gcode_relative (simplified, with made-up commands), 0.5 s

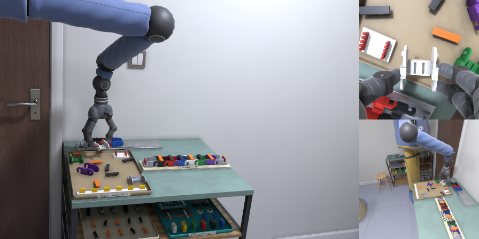R 642 -243 83, 1 0 -100, -94 34 -1, 52, tips 0 -38 177, 15 36 178, -15 36 178. Base. Camera -619 -1371 717, 83 48 -29, 52 -85 10

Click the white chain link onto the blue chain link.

G91 G1 X99.0 Y7.5 Z2.5 A-1.3 B-3.0 C36.6 S37.3
